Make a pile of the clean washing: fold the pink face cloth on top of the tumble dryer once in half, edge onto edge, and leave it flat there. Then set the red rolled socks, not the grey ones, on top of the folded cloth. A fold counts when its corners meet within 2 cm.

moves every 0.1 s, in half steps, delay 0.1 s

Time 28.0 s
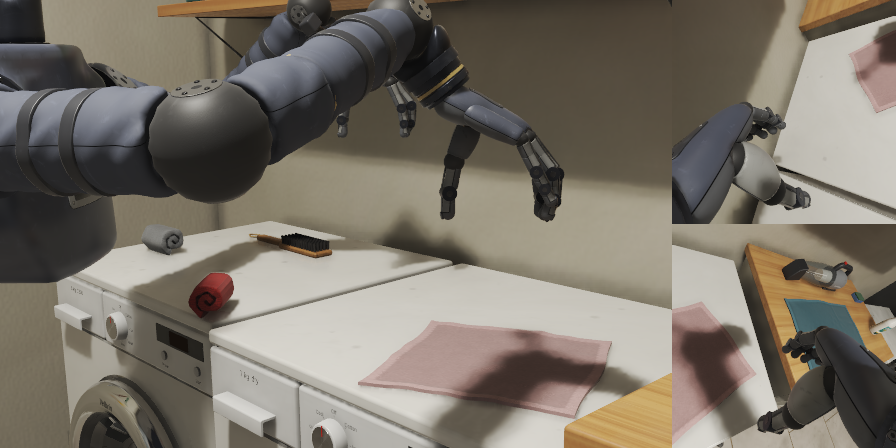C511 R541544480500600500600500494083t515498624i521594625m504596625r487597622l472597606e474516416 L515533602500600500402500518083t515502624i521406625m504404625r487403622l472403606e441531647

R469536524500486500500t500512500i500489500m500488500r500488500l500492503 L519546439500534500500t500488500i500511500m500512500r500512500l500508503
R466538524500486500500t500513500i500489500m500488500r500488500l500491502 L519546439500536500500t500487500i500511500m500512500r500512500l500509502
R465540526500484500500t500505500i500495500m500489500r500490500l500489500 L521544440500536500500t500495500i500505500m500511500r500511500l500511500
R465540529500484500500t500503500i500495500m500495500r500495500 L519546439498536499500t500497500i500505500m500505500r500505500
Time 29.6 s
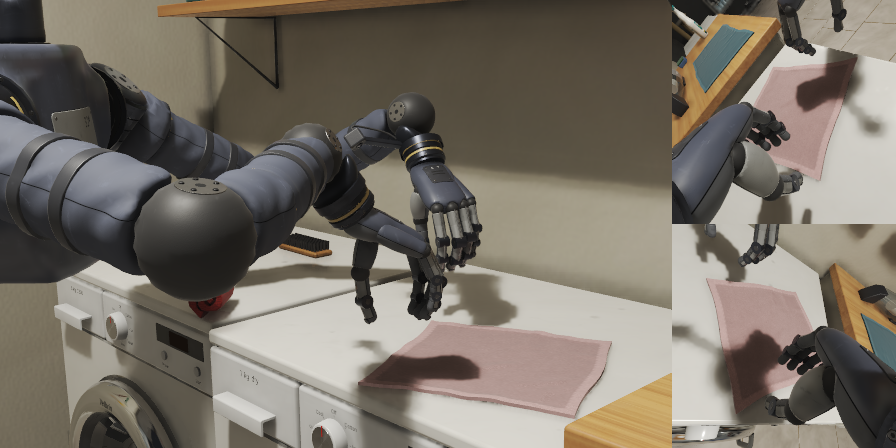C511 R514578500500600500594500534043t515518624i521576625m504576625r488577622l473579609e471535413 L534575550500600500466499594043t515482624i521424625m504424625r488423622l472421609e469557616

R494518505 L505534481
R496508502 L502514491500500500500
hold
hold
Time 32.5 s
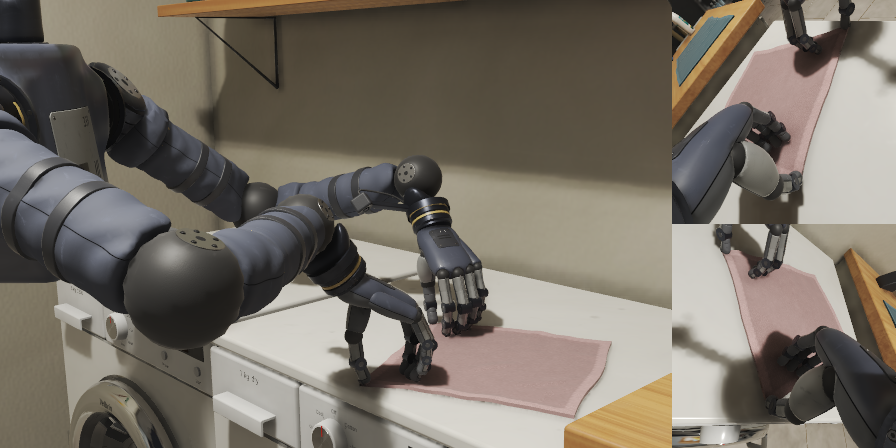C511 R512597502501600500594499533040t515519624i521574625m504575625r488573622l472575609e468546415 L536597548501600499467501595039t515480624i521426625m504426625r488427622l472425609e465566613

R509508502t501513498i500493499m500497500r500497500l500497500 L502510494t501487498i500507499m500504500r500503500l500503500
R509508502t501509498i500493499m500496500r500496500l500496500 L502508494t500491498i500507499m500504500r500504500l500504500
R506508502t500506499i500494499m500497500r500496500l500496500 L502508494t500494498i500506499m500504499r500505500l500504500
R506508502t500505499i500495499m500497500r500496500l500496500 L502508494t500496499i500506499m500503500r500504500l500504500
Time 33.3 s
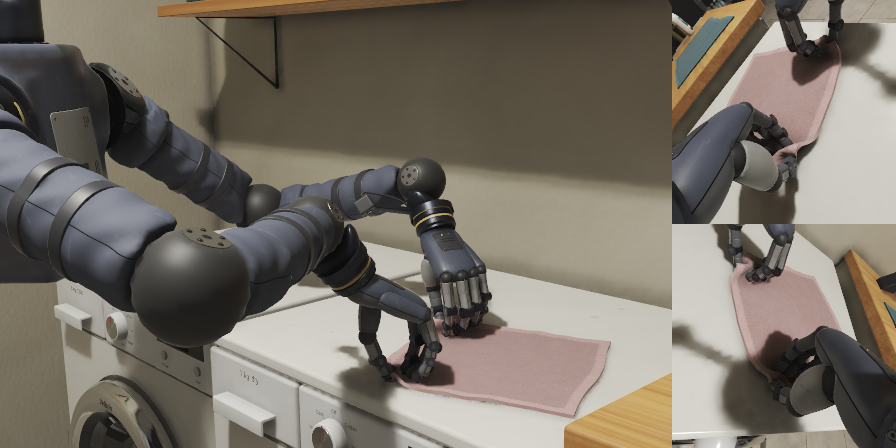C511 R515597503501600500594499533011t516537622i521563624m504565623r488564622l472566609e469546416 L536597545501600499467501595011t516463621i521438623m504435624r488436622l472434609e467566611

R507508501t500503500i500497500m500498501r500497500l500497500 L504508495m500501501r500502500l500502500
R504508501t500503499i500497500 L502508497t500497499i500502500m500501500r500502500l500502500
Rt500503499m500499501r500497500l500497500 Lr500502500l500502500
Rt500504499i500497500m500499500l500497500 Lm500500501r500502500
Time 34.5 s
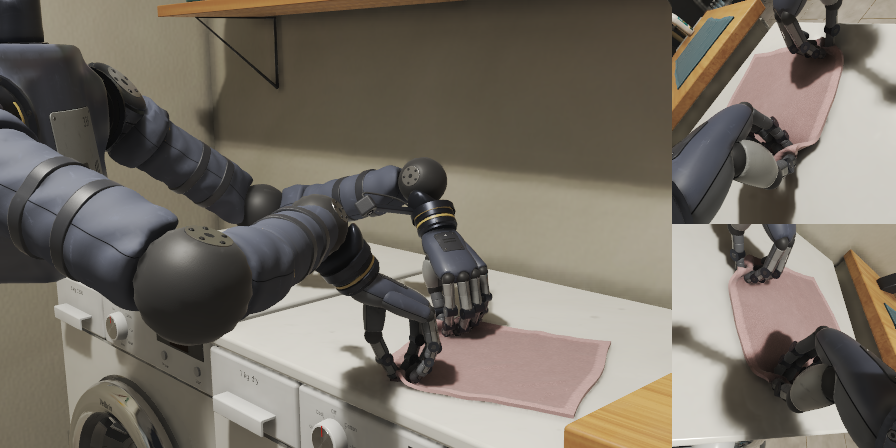C511 R516597503501600500594499533004t516540622i521558624m504560624r488557622l472559609e469545417 L537597544501600499467501595004t516460622i521442624m504439624r488442622l472440609e467566610

R504462498r500499500l500499500 L504462498m500502500r500501500l500501500
R504448498l500499500 L502448497t500494498i500504499r500502500l500502500
R504448498i499495499 L502446497i500505499m500503500
R507452498499500502500 L505452496503500500500
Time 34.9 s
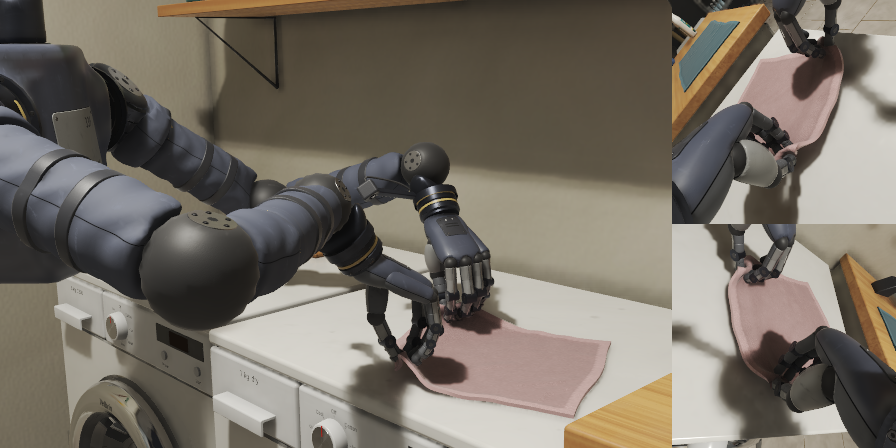C511 R517590503500600500594500533003t516540622i521558624m504559624r488556622l472558609e471541416 L537590544500600499467501595004t516460623i521441625m504440624r488443622l472441609e469564610

R510460497500500503500r500499500 L508460496r500501500l500501500
R510470497t501507498m500498500l500499500 L505470496502500501500t500493498m500502500r500501500
R504484498 L502484497i499505499l500501500
R500494500i500495498 Li499506498r500501500
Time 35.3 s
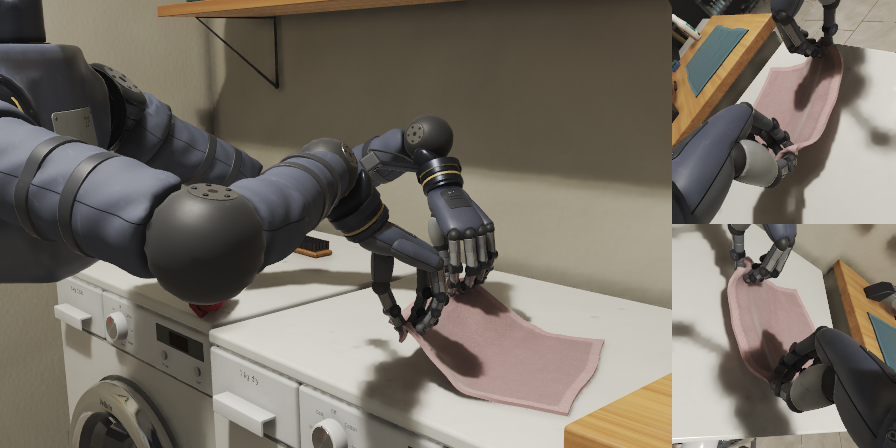C511 R519581502499600500595501533003t515540622i520558625m504559624r488555622l472557609e472536416 L539581543500600501467499595003t516460623i521442625m504442624r488445622l472443609e473560609

Ri500494498r500499500l500499500 Lt500492497m500503499r500502500l500501500
Ll500501500
Rm500498499 Li500506498
hold
R501500498 L503498500
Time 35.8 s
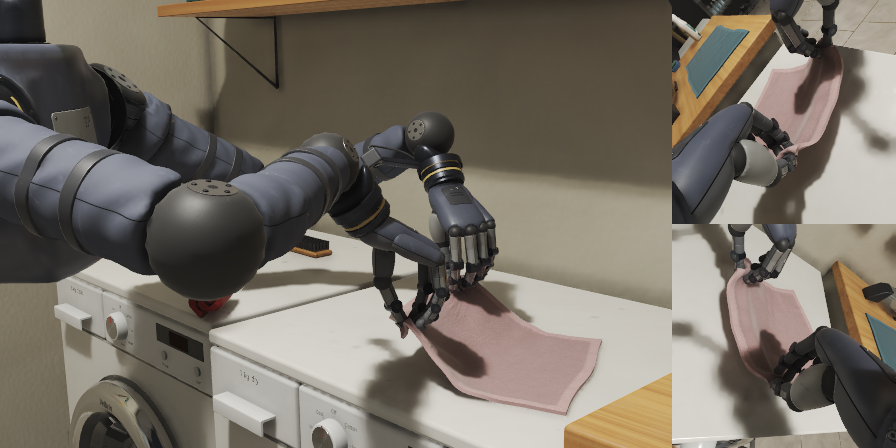C511 R519580502499600500595501533002t516541623i521558625m504558624r488554622l472556609e472536416 L539580543500600501467499595002t516460623i521442625m504443625r488447622l472444609e474559608

R516500492m500498500 L516498495
R535500484 L532500484
R547500478 L546500477500498500500
R552500475t501508497 L554500476
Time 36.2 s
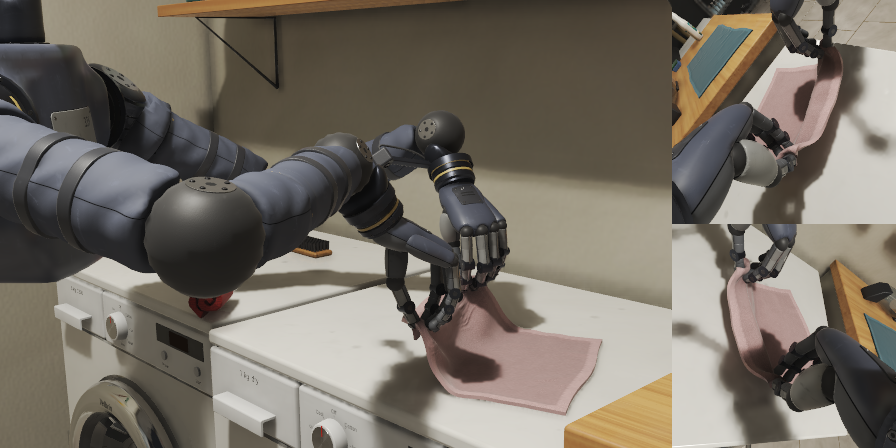C511 R524580500499600500594501533002t516540623i521558625m504557625r488554622l472556609e472535416 L544580541500600501467499594002t516460623i521442625m504443624r488447622l472444609e476558605

R555500474500498497500 L554500476
R555502474 L554504476498500499500
R552512475 L552512475
R550522475500500500500 L550522475
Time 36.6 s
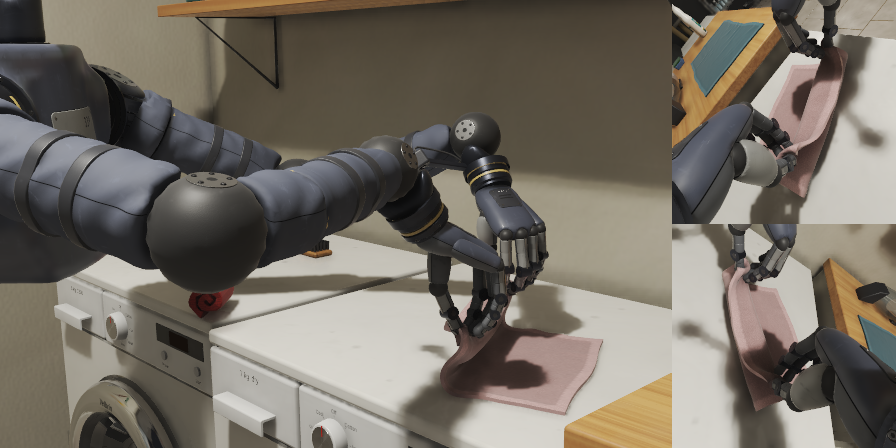C511 R537581494500600500594500534002t516541623i521558625m504557625r488554622l472556609e472534416 L556581536500600500467500594002t516460623i521442625m504443624r488447622l472444609e483554595

R546530477 L546530477
R542532479 L542532479
R533534483 L532532484
R524534486 L524532488
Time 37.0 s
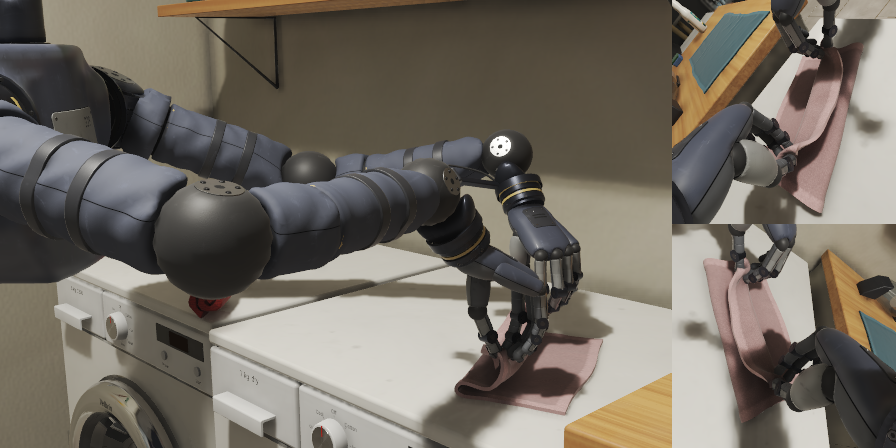C511 R547587490500600500594501534002t516541623i521558625m504557625r488554622l472556609e473536418 L566588531499600500467500594002t516460623i521442625m504443624r488447622l472444609e488550584

R517528491 L519528492
R512522494 L512522494500498500500
R507512498t500504499i500495499m500499500r500501500l500501500 L508510496t500495499i500504499m500501500r500498500l500499500
Rt500496501i500501500m500503500r500506500l500506500 L503502500t499504501i500499500m500497501r500493500l500494500
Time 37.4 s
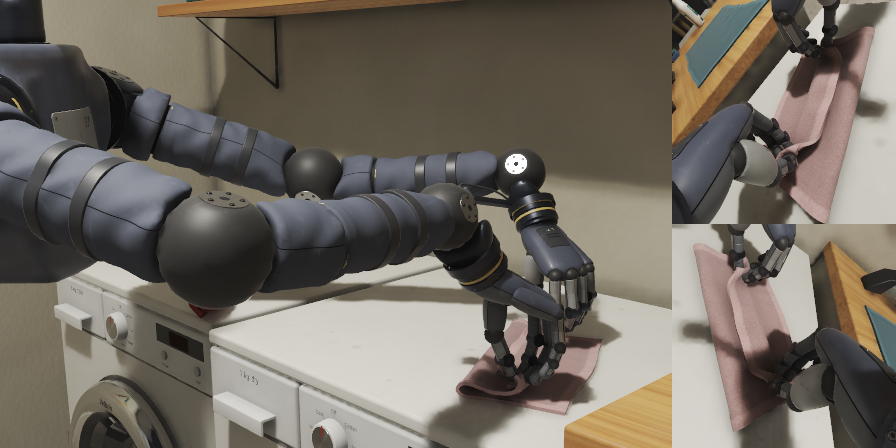C511 R550593488500600500594500534002t516541623i521558625m504557625r488554622l472556609e473539420 L570594529499600500466500594002t516460623i521442625m504443624r488447622l472444609e490547577

Rt499491501i500504500m500505500r500509500l501507500 Lt499509501i500496500m500495500r500491500l499491500
Rt499490501i500505500m500506500l500507500 Lt499509501i500495500m500495500r500492500l500493500
R498500499l500505500 Lt499507501l501495500
Rt500495501i500504501m500504501r500504500l500506500 Lt500505500i500496500m500496500r500496500l501496500
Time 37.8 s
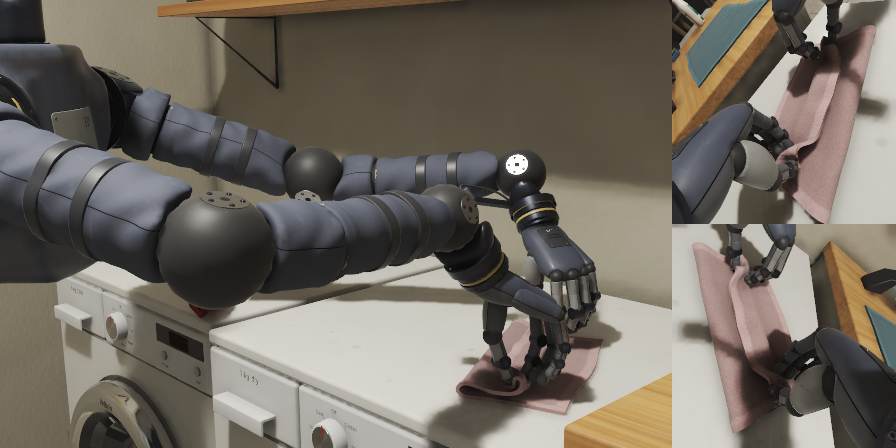C511 R551593488500600500594500534015t515532624i521562625m504563625r488562622l473563609e473539420 L570593529500600500466500594015t515468624i521438625m504438625r488438622l472436609e490547576

Ri500503500r500504500 Li500497500m500497500r500497500l500496500
hold
Rm500501500 Lt500501500
R503500500t500497500i500503500m500503500r500503500l500503500 Lt500504500i500497500m500497500r500496500l500497500
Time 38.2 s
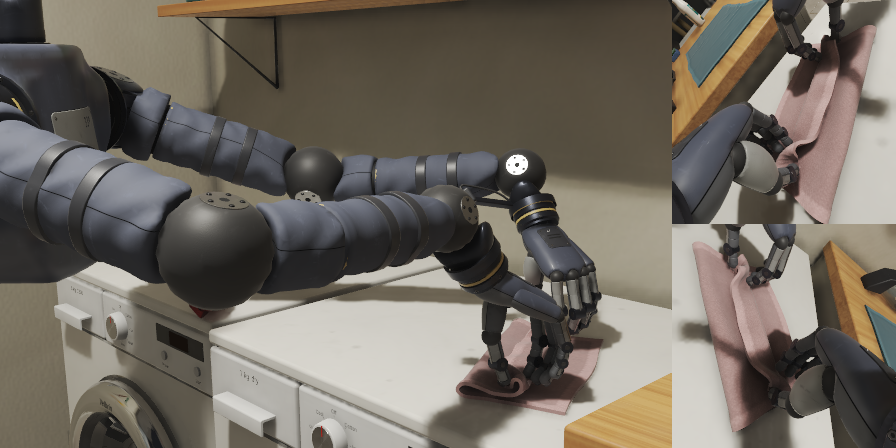C511 R550593488500600500594500534022t515528625i521565625m504565626r488566622l473568609e473539420 L570593529500600500466500594022t515472624i521434625m504434625r488434622l472432609e490547576

R508500499500500497500 L505500494498500496500i500497500
R515498497498500496500t500497500i500503500m500503500l500503500 L511498489496500492500t500504500i500496500m500496500r500496500l500496500
R522498494496500495500t500496500i500504500m500504500r500504500l500504500 L515498487494500488500t500504500i500496500m500496500r500496500l500496500
R525498494496500492500r500503500l500503500 L518496486494500485500t500504500i500496500m500496500r500496500l500496500
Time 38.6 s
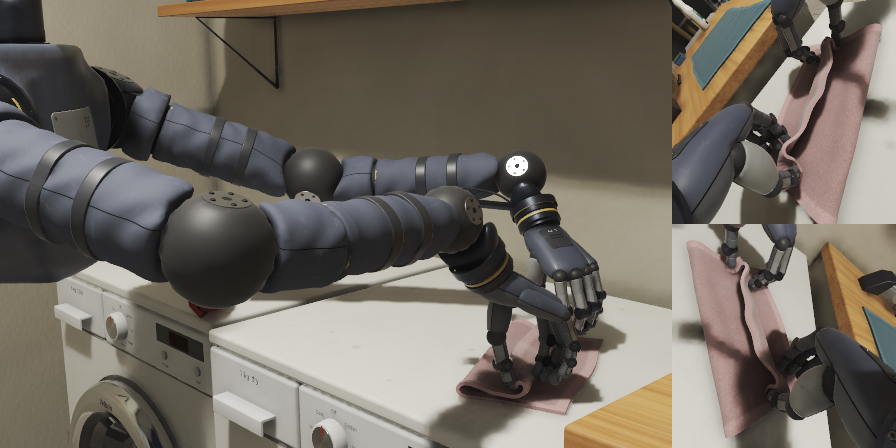C511 R553593487502600499594499533028t515525625i521568625m504569626r488569622l473571609e474539421 L572593528504600498466503594030t515476624i521431625m504431625r488430622l472428609e490547576

R525498494496500492500t500494500i500506500m500505500r500506500l500505500 L519496485494500485500t500505500i500495500m500495500r500495500l500495500
R523496493496500492500t500497500i500503500m500503500r500502500l500502500 L519496485493500487500
R522494494498500493500t500494500i500506500m500506500r500506500l500506500 L515494487493500487500t500505500i500495500m500495500r500495500l500495500
R519494495498500496500 L514494488494500488500
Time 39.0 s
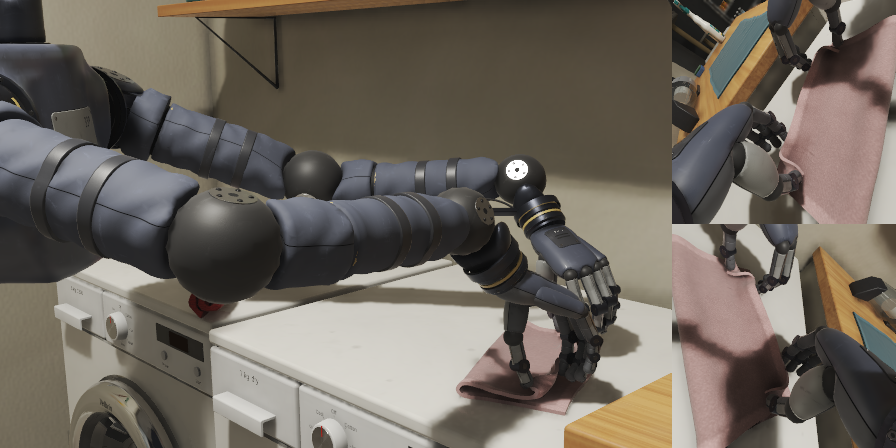C511 R559593486508600496594494534039t514520625i521574625m504574626r488574622l472576609e475539423 L577592524515599493467512594040t515481624i521425625m504425625r488425622l472423609e490548575

R510496497
R503498500498500499500
L500498500
hold
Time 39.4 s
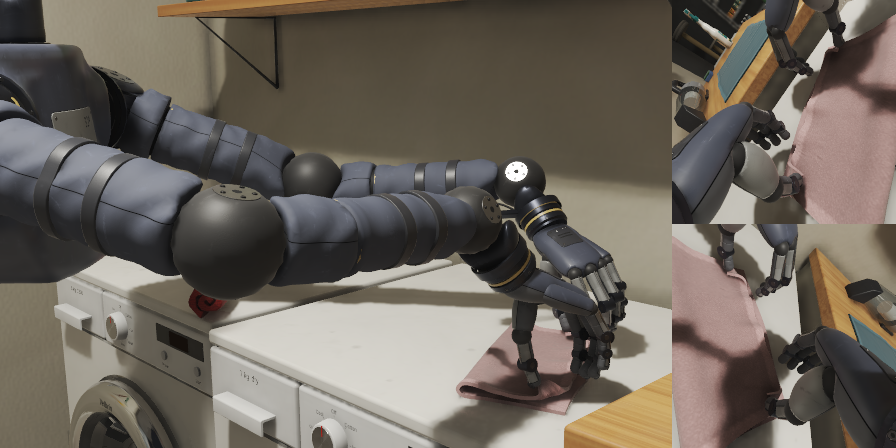C511 R561592485509599495594493534046t514516625i521578625m504578626r488578622l472580609e476538424 L578592523519598491467515593046t514484624i521423625m504422625r488422622l472420609e489549574

Rt501498500i500501500m500501500r500501500l500502500 L500496500t501504500i500496500m500496500r500496500l501496500
R500492500 L500480500t501509500i500492500m500492500r500492500l501494500
R500484500i500501500r500501500l500501500 L497458500t500504500i500497500m500497500r500497500l500497500
R498478499t500499500 L488440506501502498500t500509500i500491500m500491500r500492500l500492499
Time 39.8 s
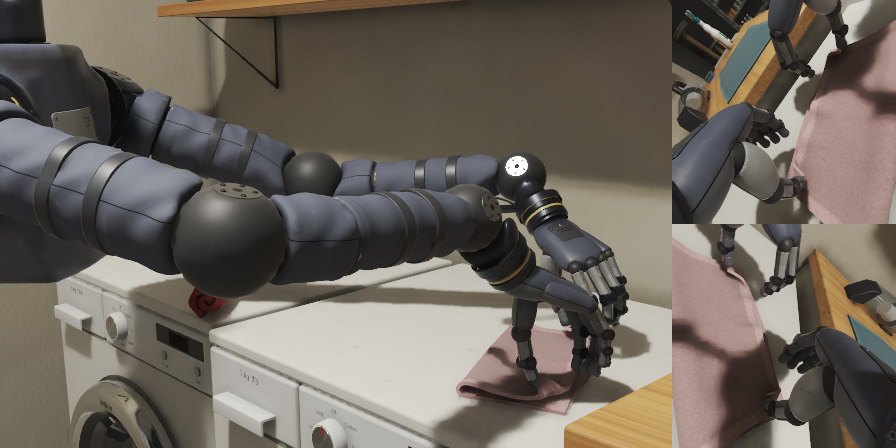C511 R561591485509599495594493534049t515515625i521579625m504579626r488579622l472582609e476538424 L578589523519598491467515593057t515489624i521417625m504417625r488416622l473415609e490549575

R497474500 L473434515502506494500t500513500i500487500m500487500r500487500l500488497
R499468502 L446452527506512489500e481526574
R500464500 L422476538509518485500e463540593
R496460499 L409488543510522480500l500498499
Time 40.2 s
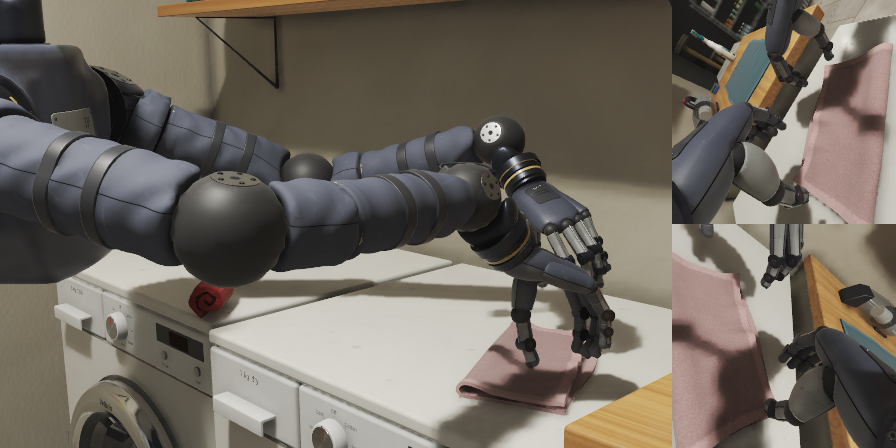C511 R561585485509599495594493534049t515514625i521579625m504579626r488579622l472582609e476535423 L570577527525597494475513596081t515501624i521405625m504405625r487404622l472404607e488551585

R492458497 L405490545510524480500
R485460491 L405492545512524481500
R477460484502502501500 L406492546512522481500
R471466482 L406492546512522481500
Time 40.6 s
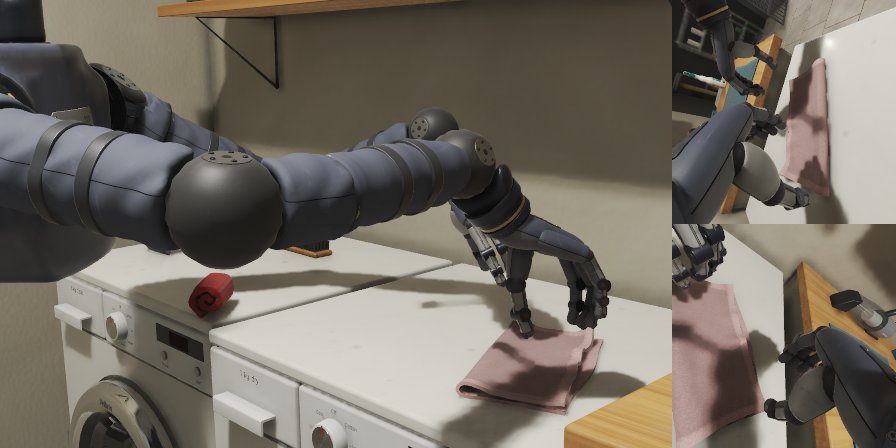C511 R558576484509599495594493533049t515514625i521579625m504579626r488579622l472582609e476531420 L549574537539592497493506600084t515503624i521404625m504404625r487403622l473404607e476559605

R468468483502502501500 L406492546509524482500
R466470481 L413496547504528485500
R466472479500502503500 L420500544499532489500
R466474479502502504500e481496473 L424500542496534489500
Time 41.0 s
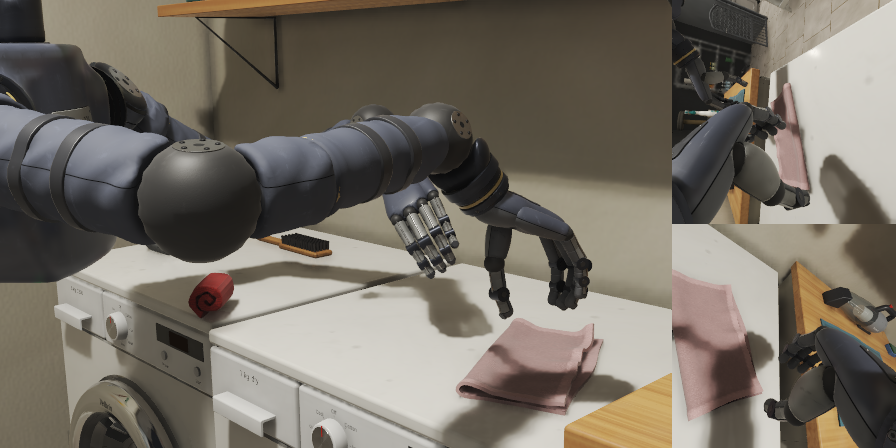C511 R551569480508600496595493532049t515514625i521579625m504579626r488579622l472582609e472527413 L529573546550586493513501599084t515503624i521404625m504404625r487403622l473404607e462560623

R466474479 L427500542495534491500
R463476479500502503500 L427500542495534491500
R463478479500504503500 L427500542495534491500
R462484478 L429500543495534491500
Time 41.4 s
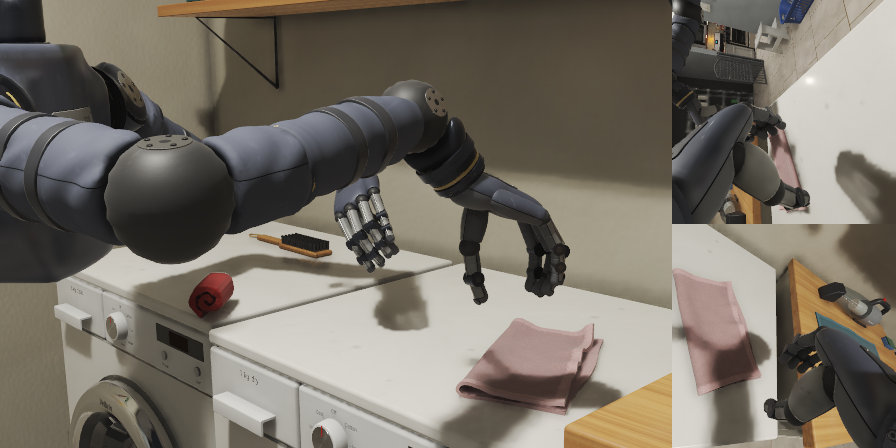C511 R543563475506600497595495530049t515514625i521579625m504579626r488579622l472582609e467526407 L513573555553581476538502592084t515503624i521404625m504404625r487403622l473404607e446556636

R460490477503502502500 L429500543496534489500
R458494475502502504500 L429502543496534489500
R458496475500502503500 L429502543495534491500e435422541
R458494475502502501500 L430502542496536495500e447432530
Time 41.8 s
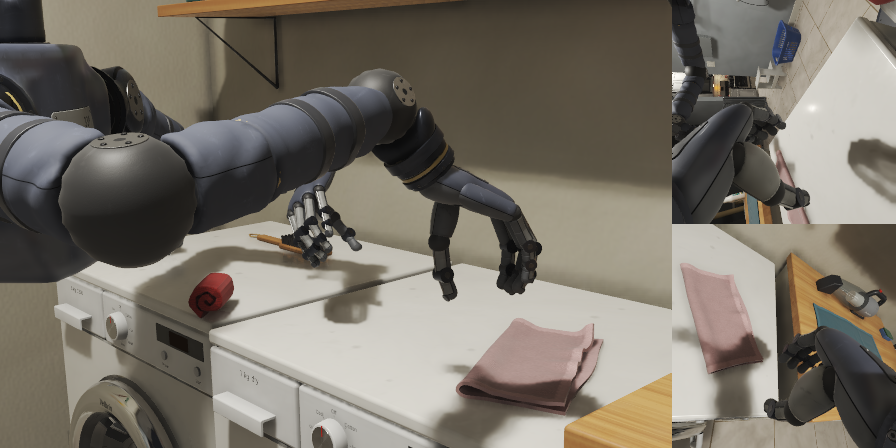C511 R534561469505600498596496528049t515514625i521579625m504579626r488579622l472582609e461525400 L496573563551576460561501579084t515503624i521404625m504404625r487403622l473404607e429545647

R458494475502504504500 L431502540501536498500e455478513
R460496477 L430504542504534501500e454518500
R460494477500502503500 L430504542503534502500e456532494
R460494477500502503500 L429504543505536504500
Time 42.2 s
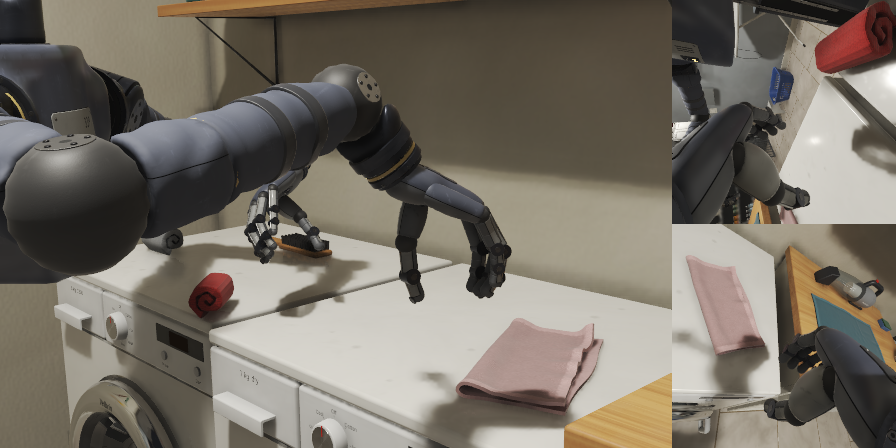C511 R525560464503600499596498526049t515514625i521579625m504579626r488579622l472582609e454524393 L479573571539576449580499560084t515503624i521404625m504404625r488403622l473404607e418539650

R463496479502502501500 L429506543506536502500
R466496481502502501500 L430506542506534502500
R469496481500502503500 L431506540505534504500
R472496484500502503500 L435506538505534504500e467504497
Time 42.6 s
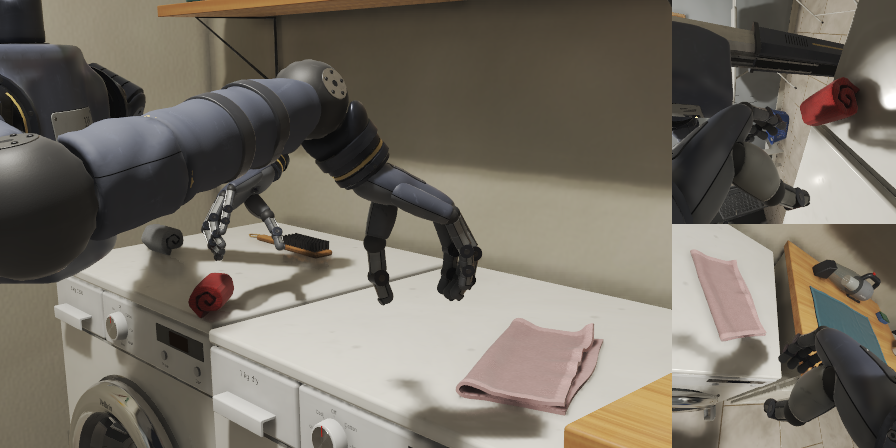C511 R517559459502600499597498525049t515514625i521579625m504579626r488579622l472582609e447523388 L462574579523579443593499536084t515503624i521404625m504404625r488403622l473404607e408547648

R474496485 L442504536503530502500e470484502
R477496487502502501500 L450504529503526502500e472484504
R481498488 L459504524503520502500e479488501
R489500491 L476502514502512501500e486490502
